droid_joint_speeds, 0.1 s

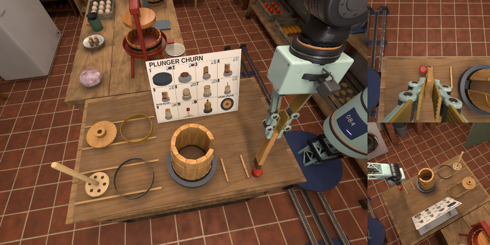R joints -1 25 110 19 46 86, 710 91 1124, 1 23 -97, 99 -14 -2, 15. Torso joints 155. Camera 1009 292 1593, -6 -50 -86, -99 16 -2

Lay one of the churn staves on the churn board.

[0.21, -0.20, 0.55, 0.63, -0.15, -0.89, 1.00, 0.000]
